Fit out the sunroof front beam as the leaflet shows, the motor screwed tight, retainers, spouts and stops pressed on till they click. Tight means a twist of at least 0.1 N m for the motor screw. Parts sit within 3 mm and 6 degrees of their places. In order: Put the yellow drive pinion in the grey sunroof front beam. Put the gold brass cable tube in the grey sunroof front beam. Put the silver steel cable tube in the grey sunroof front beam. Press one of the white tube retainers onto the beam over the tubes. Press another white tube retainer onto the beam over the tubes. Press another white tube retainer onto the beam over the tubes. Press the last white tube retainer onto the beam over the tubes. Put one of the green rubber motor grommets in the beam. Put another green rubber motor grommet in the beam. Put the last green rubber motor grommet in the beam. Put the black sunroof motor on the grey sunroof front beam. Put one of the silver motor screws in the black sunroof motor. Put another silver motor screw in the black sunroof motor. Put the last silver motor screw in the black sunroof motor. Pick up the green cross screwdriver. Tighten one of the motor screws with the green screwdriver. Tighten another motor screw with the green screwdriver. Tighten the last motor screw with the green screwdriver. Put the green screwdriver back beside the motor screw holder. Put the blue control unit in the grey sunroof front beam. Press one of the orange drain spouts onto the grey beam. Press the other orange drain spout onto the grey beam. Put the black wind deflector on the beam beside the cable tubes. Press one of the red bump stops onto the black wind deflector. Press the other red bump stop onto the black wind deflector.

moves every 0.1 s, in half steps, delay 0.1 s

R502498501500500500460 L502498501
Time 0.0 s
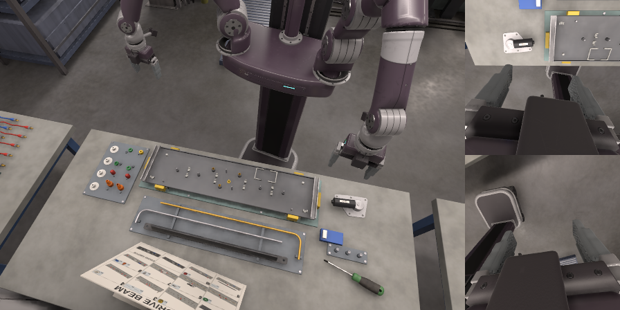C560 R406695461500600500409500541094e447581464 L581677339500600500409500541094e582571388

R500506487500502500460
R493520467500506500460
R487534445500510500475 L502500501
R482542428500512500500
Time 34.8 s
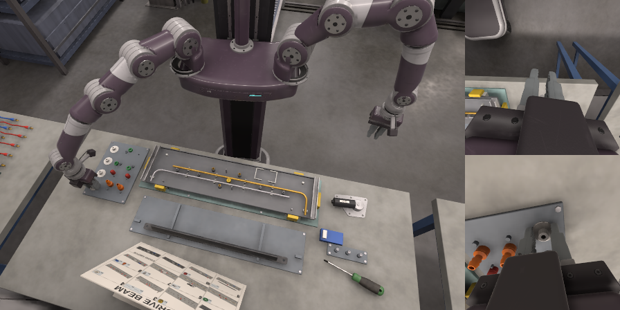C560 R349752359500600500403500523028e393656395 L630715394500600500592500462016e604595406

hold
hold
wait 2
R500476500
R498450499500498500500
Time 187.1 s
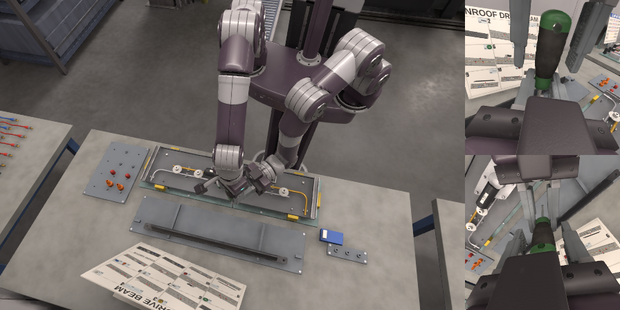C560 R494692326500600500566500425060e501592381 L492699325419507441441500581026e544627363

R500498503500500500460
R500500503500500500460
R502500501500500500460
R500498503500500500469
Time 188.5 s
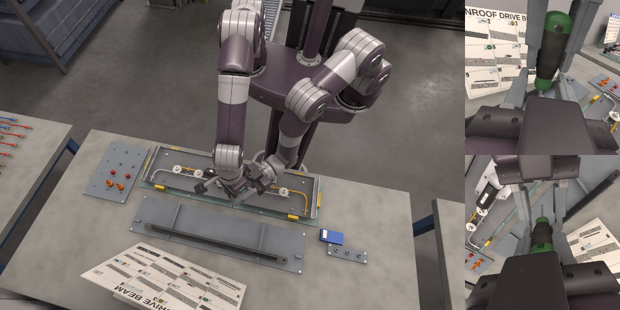C560 R494692326500600500566500425031e501592381 L492699325419507441441500581045e544627363

L524496518
L535496527
L538494529
L532494524
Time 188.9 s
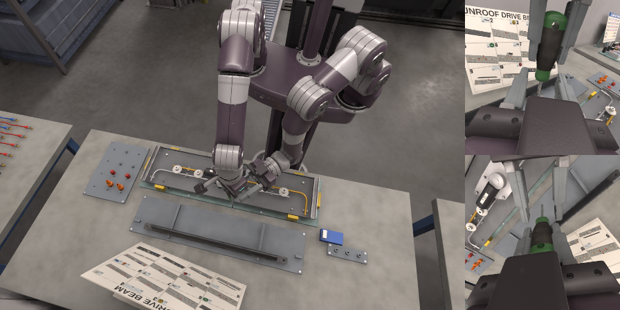C560 R494692326501600500566500425031e501592381 L497698329419507442441500581045e545626363

L525496519
L516498512
hold
hold
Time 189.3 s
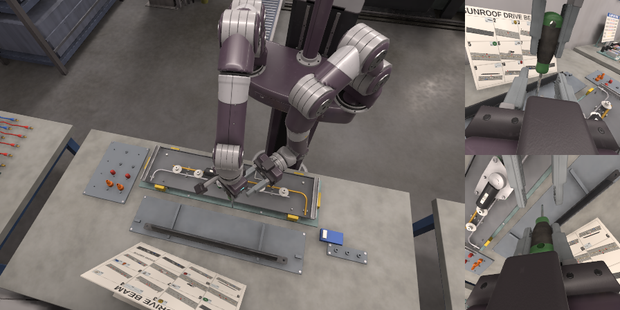C560 R495692326500600500566500425031e501592381 L502698332419507442441500581045e546626364

L502498501
hold
R497496513500498500500 L510498490500496500500
R487494533500494500500 L526498469500490500500
R476494557500490500500 L545498451500484500500
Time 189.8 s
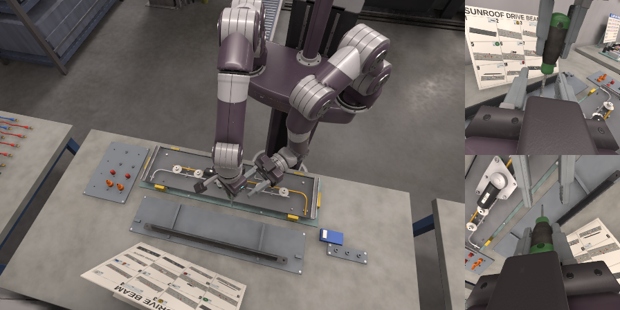C560 R494692328500600500567500426031e501592381 L503698330420507440440500580045e546626364

R467496576500486500500 L560498435500478500500
R463498585500484500500 L570498428500474500500
R463498585502486501500 L575498429500472500500
R468506574502488501500 L580498432500472500500
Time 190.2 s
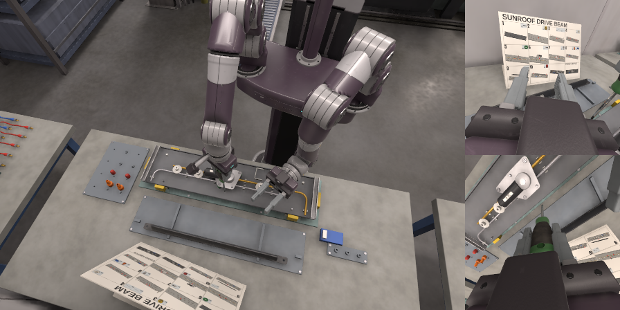C560 R486692344501600499575499433031e498585390 L517698316432507427427500569045e553626356

R479522554503490500500 L583498438500472500500
R488532531503494500500 L586500440500472500500
R495530514 L587500443500472500500
R499520504 L582498452500474500500
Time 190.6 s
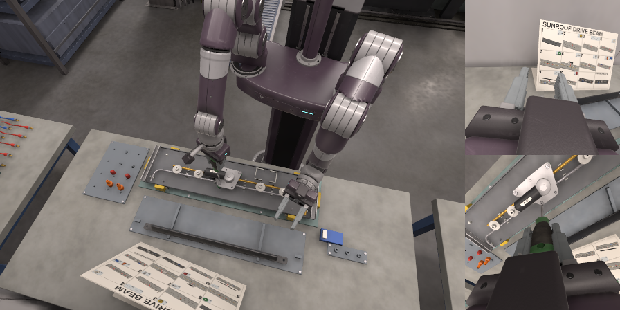C560 R481697354501600500579500438031e494584394 L535698302448507415415500553045e563626349

R503508502 L571496464500478500500
L557498475497482500500
L539498485497488500500
L523498493500492500500
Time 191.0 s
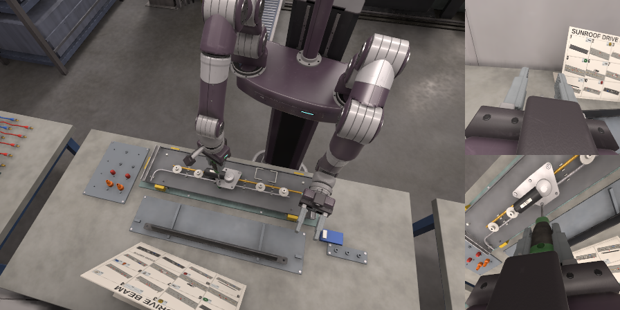C560 R482699354500600500578500438031e494585392 L550698294460506408408500540045e571626344

hold
R499498502 L502498501
hold
hold
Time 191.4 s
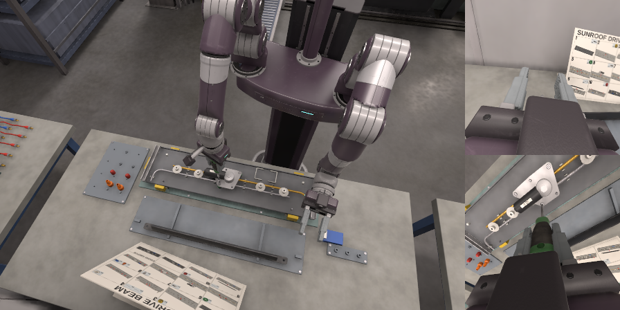C560 R481699354500600500578500438031e494585392 L551698293463507408407500538045e572626344

R502500501
R502504501500498500500
R500508500
R499508502
R500508503
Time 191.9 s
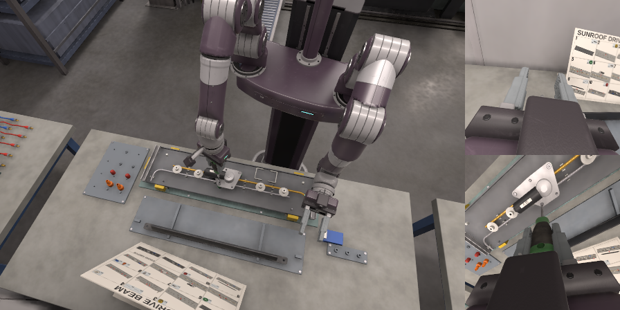C560 R481701354501600500579500439031e493586391 L552698293463507407407500537045e572626344

R500508503499500502500
R500510503
R500498503
hold
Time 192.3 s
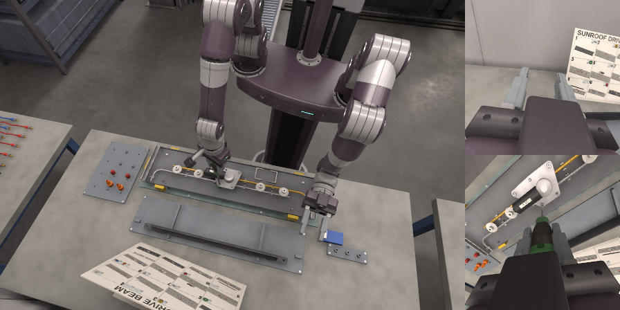C560 R481702354500600500579500439031e493587391 L552698293463507407407500537045e572626344

hold
hold
hold
hold
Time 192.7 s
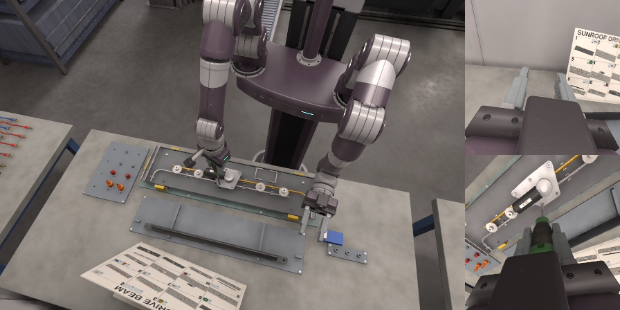C560 R481702354500600500579500439031e493587391 L551698293463507407407500537045e572626344

R500500503500544500500
R499502502500588500500
R500502503500602500500
R500502503500604500500
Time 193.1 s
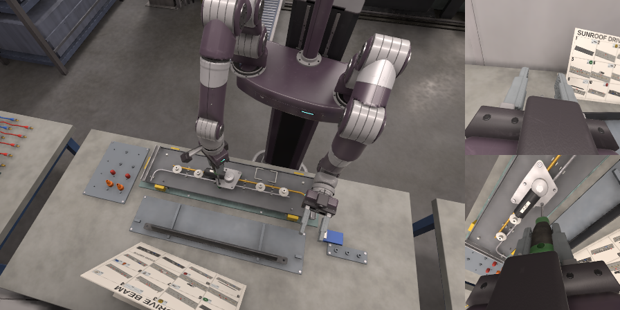C560 R481702354500600500555500416031e493587391 L552698293463507407407500537045e572626344

R502502501500604500500
R502504501500604500500
R500504503500604500500
R500502503500604500500
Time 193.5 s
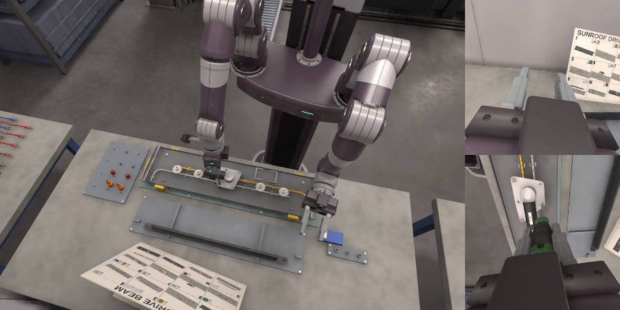C560 R481702354500600500478500402031e493587391 L552698293463507407407500537045e572626344

R500502503499602502500
R500502503499604502500
R499502502500604500500
R499502502500604500500
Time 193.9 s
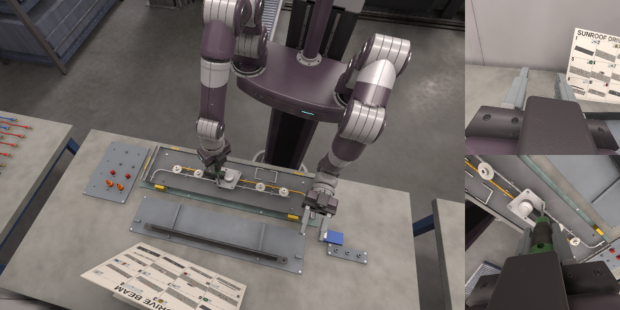C560 R481702354500600500415500448031e493587391 L552698293463507407407500537045e572626344

R502502501499604502500
R502502501499602502500
R499502502499604502500
R499502502497604500500
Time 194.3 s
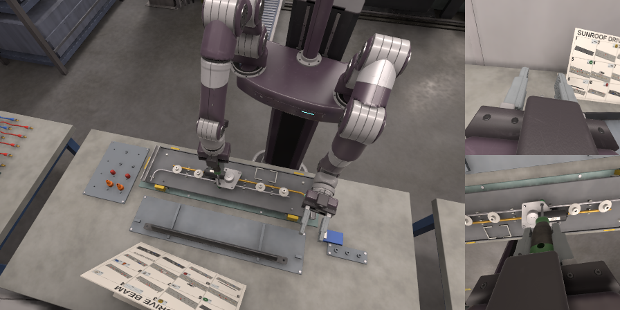C560 R482702354500600501403500525031e493587391 L552698293463507407407500537045e572626344

R499502502499604502500
R499502502499604502500
R499502502499604502500
R499502502499604502500
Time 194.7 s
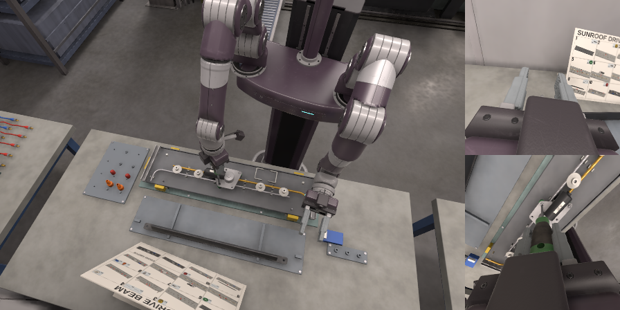C560 R482702354500600500450500587031e493587391 L552698293463507407407500537045e572626344

R499502502499604502500
R500502503499602502500
R500502503499604502500
R499500502499594502500
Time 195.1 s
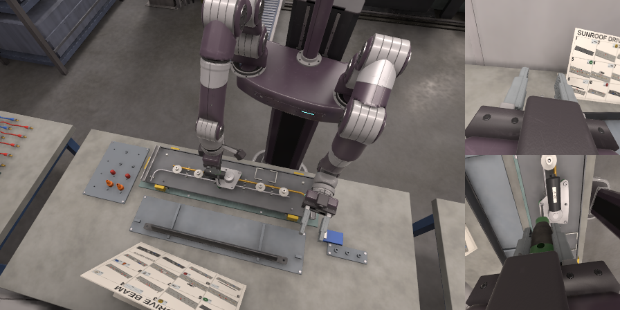C560 R482702354500600500528500596031e493587391 L552698293463507407407500537045e572626344

R499498502
R500494503500494500500
R500492503500446500500
R500494503500414500500
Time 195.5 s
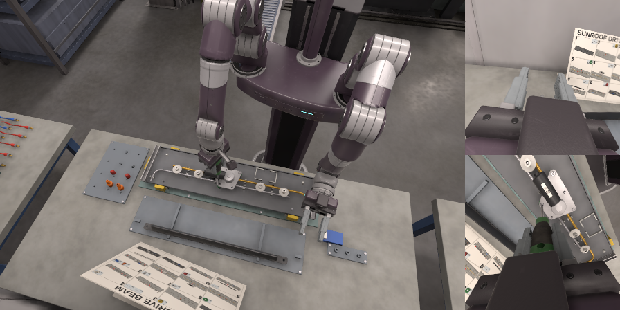C560 R481702354501600500561500580031e493587391 L551698293463507407407500537045e572626344

R500498503500402500500
R500498503500398500500
R500498503500398500500
R500498503500398500500
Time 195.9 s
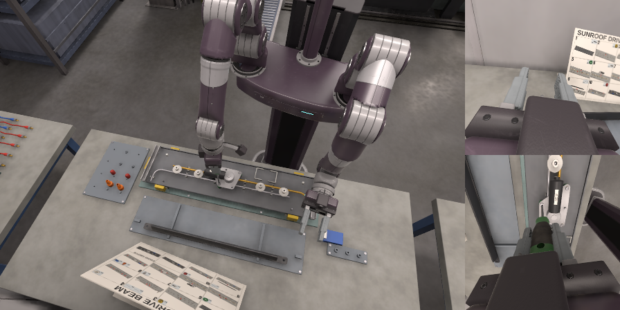C560 R481702354500600500493500600031e493587391 L551698293463507407407500537045e572626344

R500498503500398500500
R500498503500400500500
R500498503500398500500
R499498502500398500500
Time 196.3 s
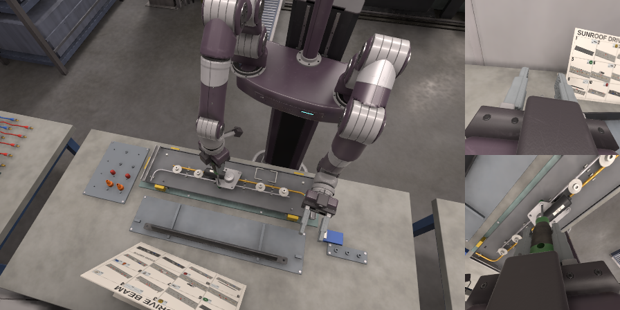C560 R481702354500600500425500566031e493587392 L551698293463507407407500537045e572626344

R499498502501398498500
R500498503501400498500
R502498501500398500500
R502498501500398500500
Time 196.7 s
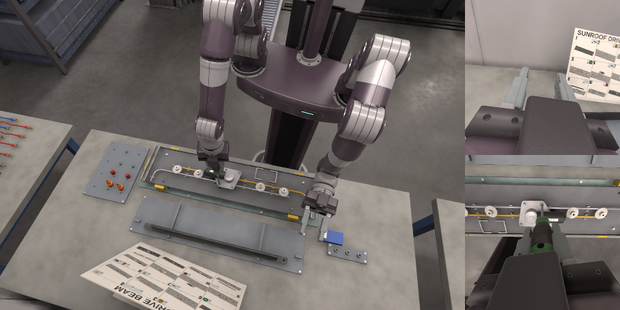C560 R481702354500600500400500493031e493587391 L551698293463507407407500537045e572626344

R500498503500398500500
R499498502500400500500
R499498502498398499500
R502498501498398499500
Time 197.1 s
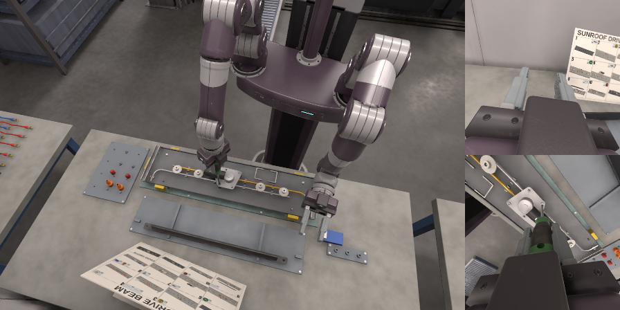C560 R481702354500600500434500425031e493587391 L552698293463507407407500537045e572626344

R502498501500398500500
R502498501500398500500
R500498503500400500500
R500498503500398500500
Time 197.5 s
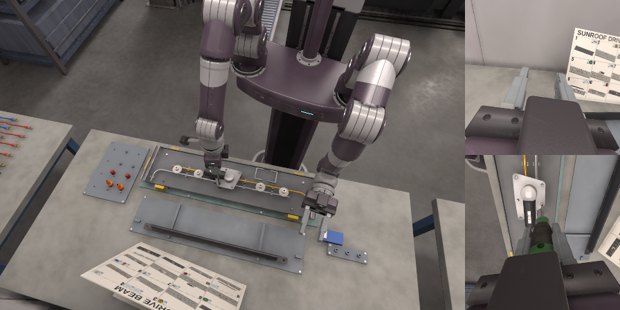C560 R481702354500600500507500400031e493587391 L551698293463507407407500537045e572626344

R502498501498398499500
R502498501498406499500
R500502503500442500500
R500506503500488500500
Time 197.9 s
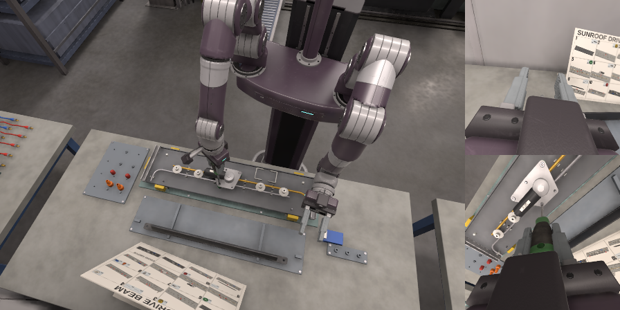C560 R481702354500600500574500432031e493587391 L551698293463507407407500537045e572626344

R500504503500542500500
R500502503500584500500
R500502503500600500500
R500502503500604500500
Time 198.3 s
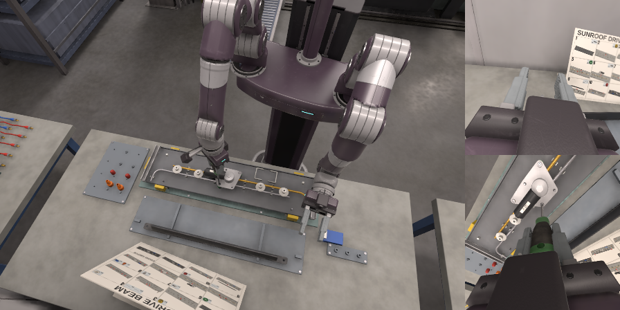C560 R481702354500600500555500417031e493587391 L552698293463507407407500537045e572626344

R500502503500606500500
R500502503500606500500
R500502503499604502500
R502502501499606502500
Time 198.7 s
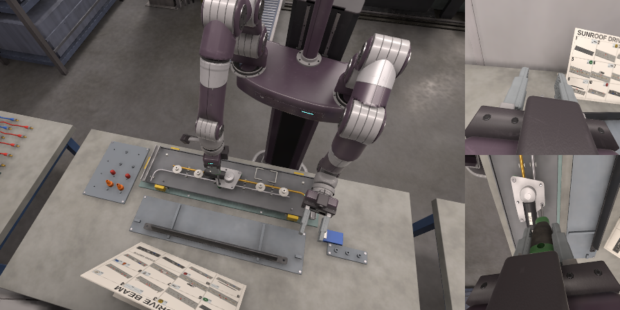C560 R481702354500600500479500402031e493587391 L552698293463507407407500537045e572626344

R502502501500606500500
R499502502500604500500
R499502502498604499500
R500502503499606502500
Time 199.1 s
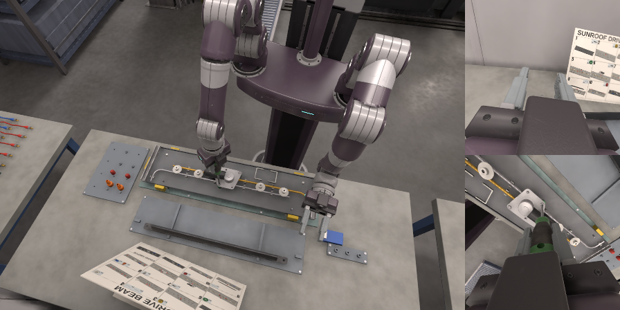C560 R481702354500600501415500447031e493588391 L552698293463507407407500537045e572626344

R502502501499606502500
R500502503499604502500
R499502502499604502500
R499502502499606502500
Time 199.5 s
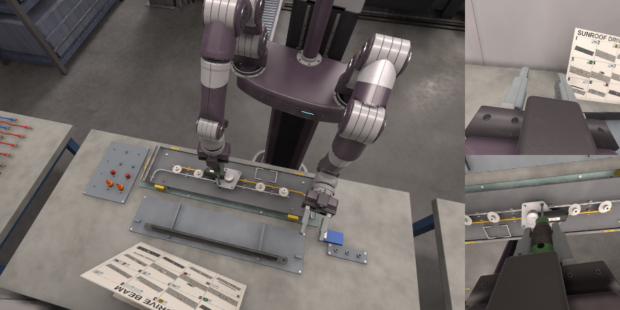C560 R481702354500600500403500524031e493587391 L552698293463507407407500537045e572626344

R499502502499606502500
R499502502499604502500
R499502502499606502500
R499502502499604502500
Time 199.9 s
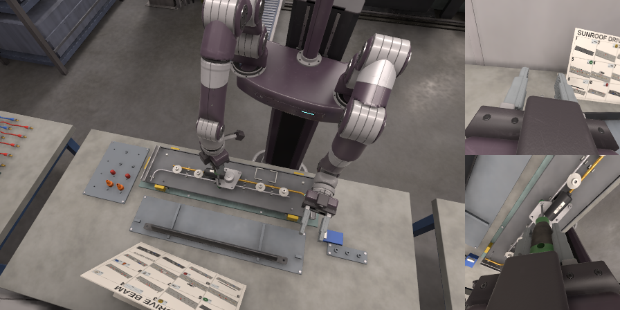C560 R482702354500600500450500586031e493588391 L552698293463507407407500537045e572626344

R499502502499606502500
R499502502499606502500
R499502502499604502500
R499502502499598502500
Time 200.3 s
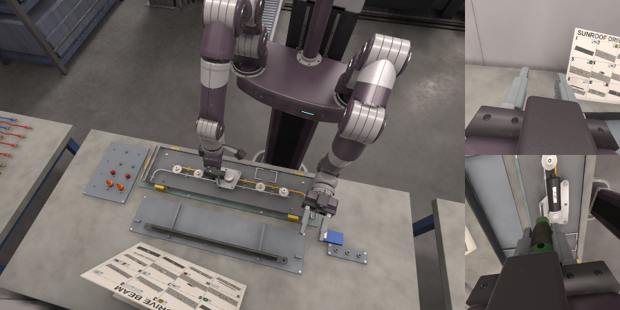C560 R482703354500600500527500596031e493588391 L552698293463507407407500537045e572626344

R499502502500562500500
hold
hold
R500496503500492503500
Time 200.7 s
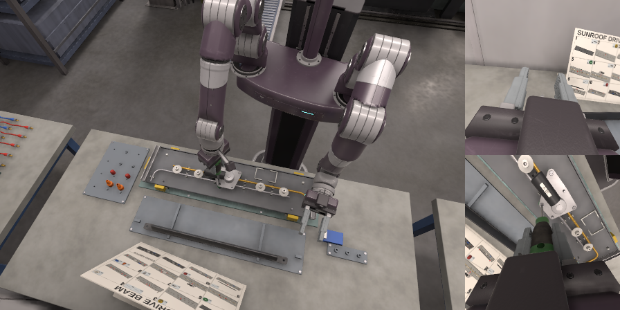C560 R481703354501600500567499574031e493588391 L551698293463507407407500537045e572626344

R499494504500476503500
R499492504500444500500
R496494505500414500500
R498498503500400500500
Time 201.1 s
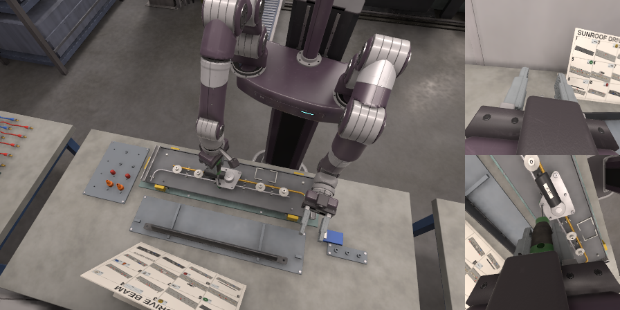C560 R481702354500600500549500587031e493587392 L552698293463507407407500537045e572626344

R499498502500400500500
R500498500500400500500
R500498500500398500500
R502498501500398500500
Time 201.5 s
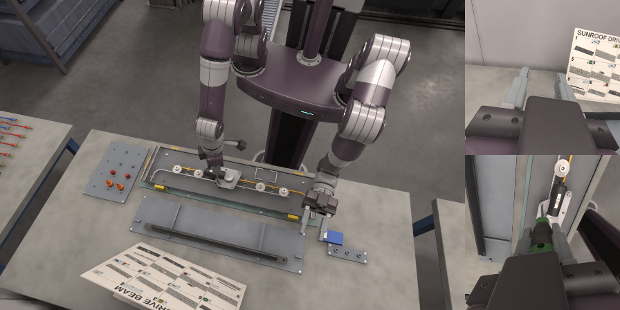C560 R481702354500600500474500597031e493587392 L551698293463507407407500537045e572626344

R502498501500398500500
R502498501500400500500
R502498501501398498500
R500498500500398500500
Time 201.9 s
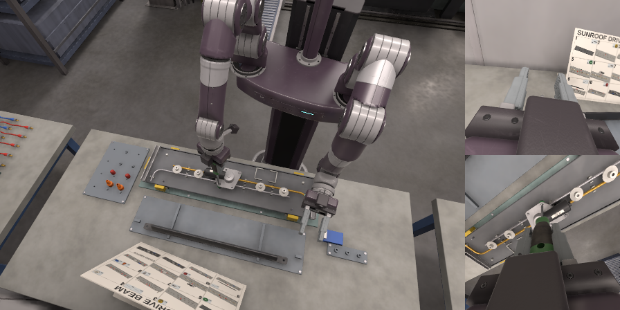C560 R481702354500600500413500550031e493587392 L551698293463507407407500537045e572626344

R500498500500400500500
R502498501500400500500
R502498501500398500500
R502498501500398500500
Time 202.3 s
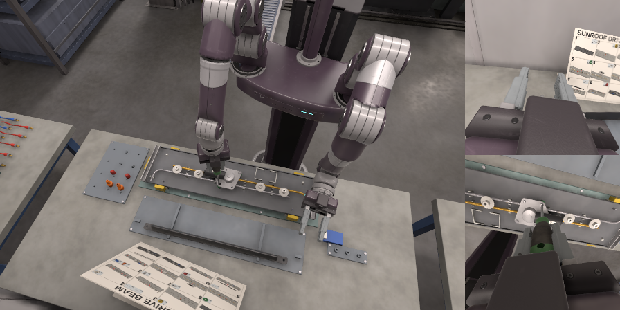C560 R481702353500600500403500474031e493587391 L551698293463507407407500537045e572626344

R500498503500398500500
R502498504500398500500
R502498504500400500500
R502498501498400499500
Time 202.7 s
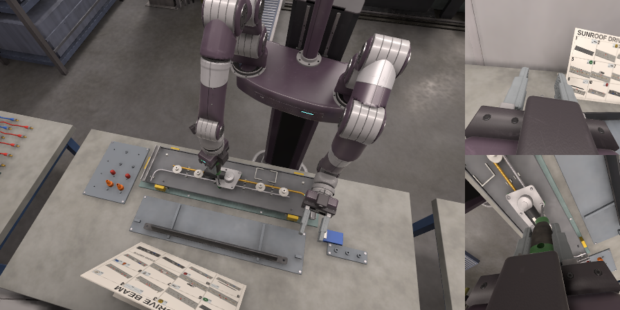C560 R481702354500600500450500413031e493587391 L551698293463507407407500537045e572626344

R502498501498398499500
R500498503500398500500
R502498504500398500500
R502498504500398500500
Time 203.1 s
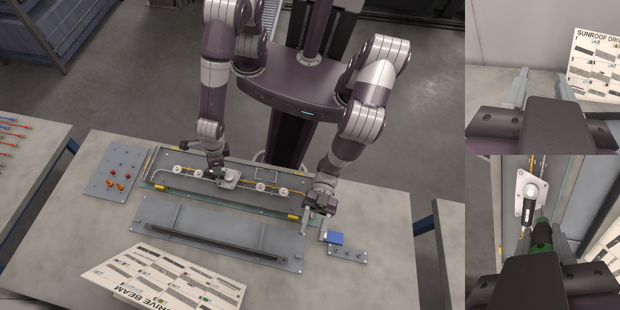C560 R481702354500600500526500403031e493587391 L551698293463507407407500537045e572626344

R500498503500406500500
R500502503500442500500
R500506503498488499500
R500504503498542499500
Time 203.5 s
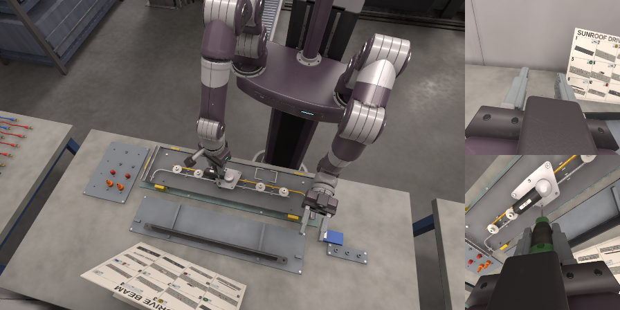C560 R482702354500600500579501438031e494587391 L551698293463507407407500537045e572626344

R502502501500584500500
R502502501500602500500
R502502501498606499500
R499502502498606499500
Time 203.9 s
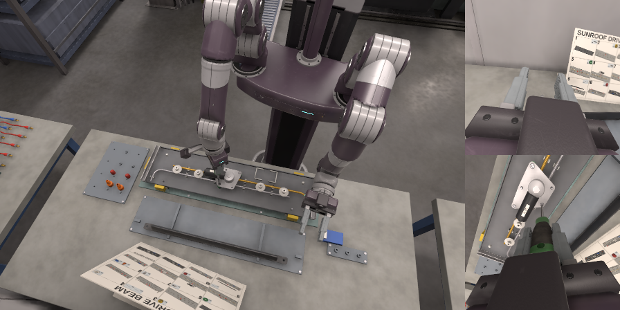C560 R481702354499600500538500408031e494587391 L552698293463507407407500537045e572626344

R500502500498606499500
R500502500498606499500
R500502500500606500500
R499502502499606502500
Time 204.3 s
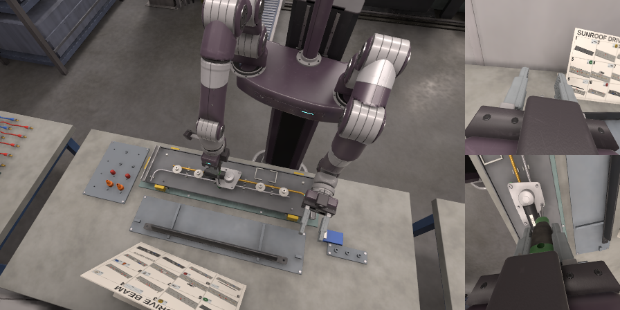C560 R481703354500600500460500408031e493588391 L551698293463507407407500537045e572626344

R500502503497604500500
R499502502497606500500
R499502502499604502500
R499502502499604502500
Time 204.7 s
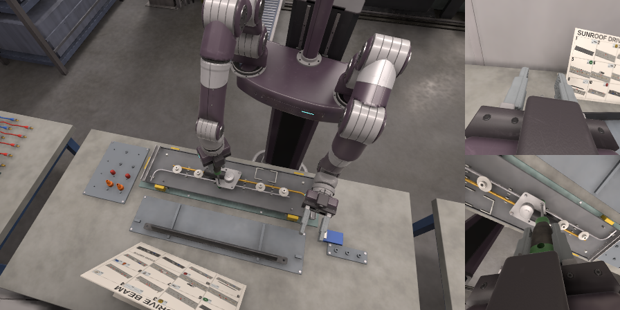C560 R481703354500600500406500465031e493588391 L552698293463507407407500537045e572626344

R500502503499606502500
R500502503499606502500
R500502503499606502500
R500502503499604502500
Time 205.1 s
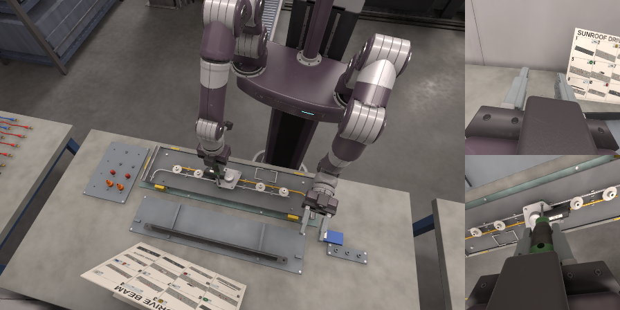C560 R481703354500600500410500543031e493588391 L552698293463507407407500537045e572626344

R500502503499606502500
R500502503499604502500
R500502503500604503500
R500502503500606503500
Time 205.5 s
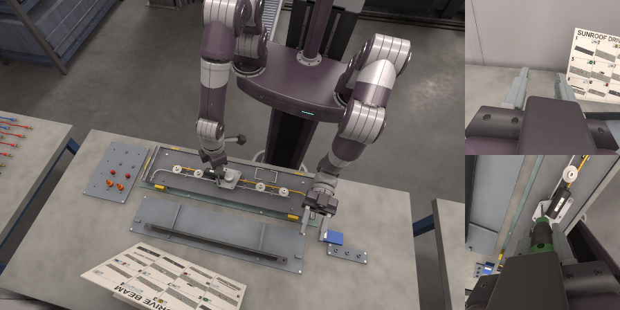C560 R482703354500600500468500595031e493588391 L552698293463507407407500537045e572626344

R500502503500604500500
R499502502500604500500
R500500503500596500500
R499496504
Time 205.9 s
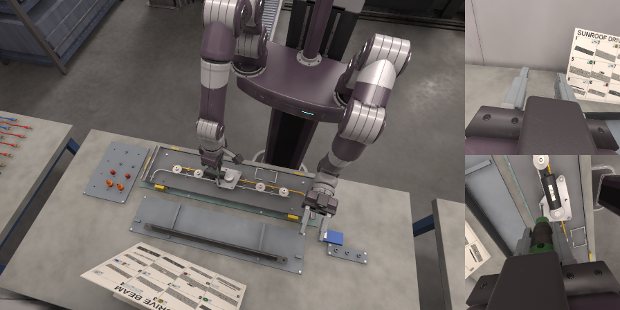C560 R481703354500600500545499589031e493588391 L552698293463507407407500537045e572626344

R499494504499498502500
R499492504502448501500
R499496504502414501500
R499498502500402500500
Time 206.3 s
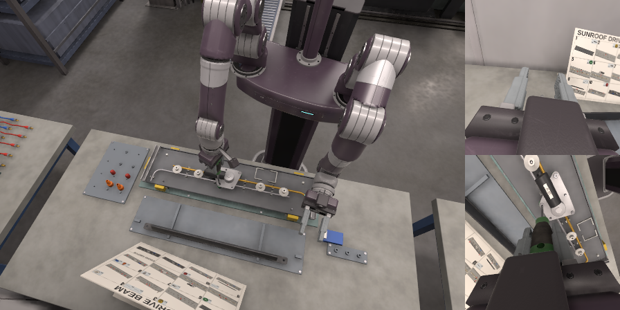C560 R481702354500600500549500587031e493587392 L551698293463507407407500537045e572626344

R499498502500398500500
R499498502500398500500
R500498500498398499500
R500498500498398499500
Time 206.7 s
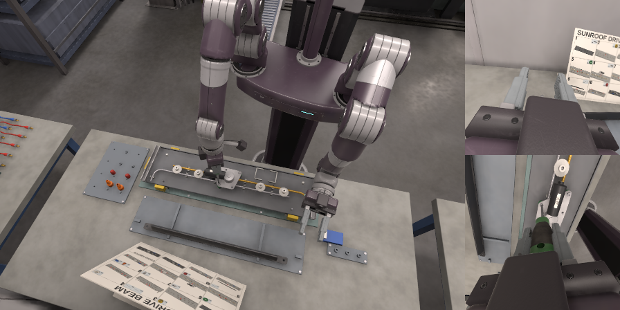C560 R481702354500600500474500597031e493587392 L551698293463507407407500537045e572626344

R500498500500400500500
R500498500500398500500
R502498501500398500500
R502498501500398500500
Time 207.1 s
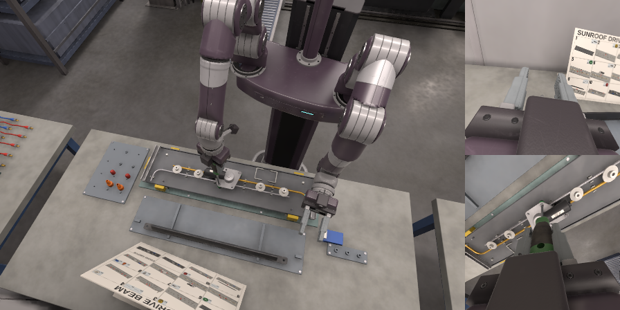C560 R481702354500600500413500550031e493587391 L551698293463507407407500537045e572626344

R502498501500400500500
R502498501500400500500
R502498501500398500500
R502498501500398500500
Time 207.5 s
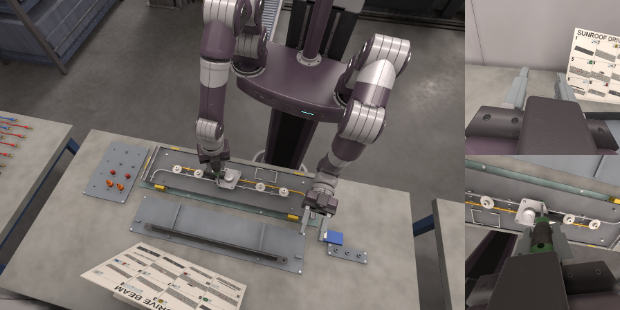C560 R481702353500600500404500474031e493587391 L551698293463507407407500537045e572626344

R500498503500400500500
R502498504500398500500
R502498504500398500500
R502498501500400500500
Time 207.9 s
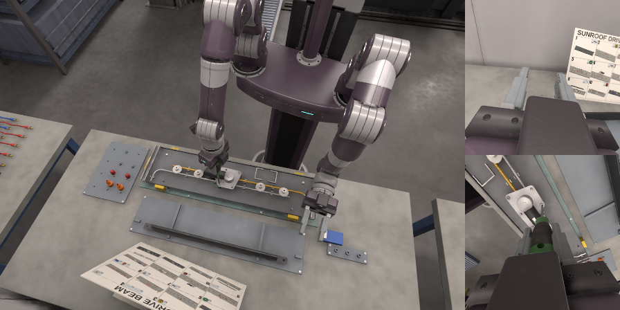C560 R481702354500600500450500413031e493587391 L551698293463507407407500537045e572626344

R502498501500398500500
R502498504500398500500
R502498504498398499500
R500498503500400497500
